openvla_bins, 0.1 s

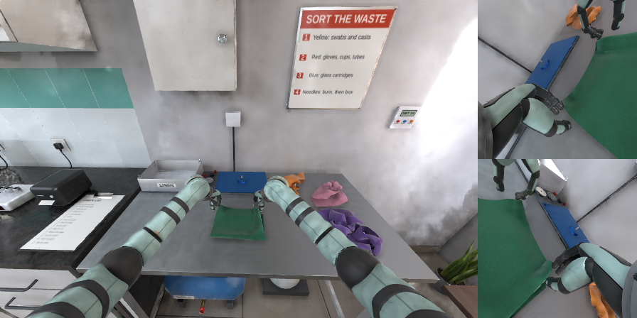R 92 221 720, 2 89 46, -32 -43 85, 17, tips 13 27 104, 18 58 104, 4 54 105. L -106 219 730, -2 89 46, -37 42 -83, 22, tips 13 -22 105, 17 -57 105, 4 -57 106. Base. Head 2 27. Camera 599, 0 -87 -50

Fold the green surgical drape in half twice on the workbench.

128 128 128 128 128 128 68 128 126 128 128 127 128 128 129 129 128 128 128 128 128 128 72 128 128 128 128 128 128 128 128 128 128 128 128 128 128
